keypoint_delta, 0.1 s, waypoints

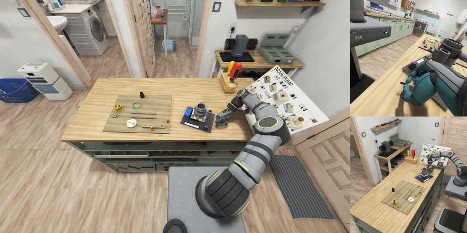R 285 644 413, 0 89 -46, -100 0 0, 0, tips 15 29 90, 16 46 92, 6 37 58. Base. Head 0 53. Camera 676, 0 80 60, 100 0 0

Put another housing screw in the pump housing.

R484466466510520559501520556t500502499i500498499m500500501 B500501500 E501500
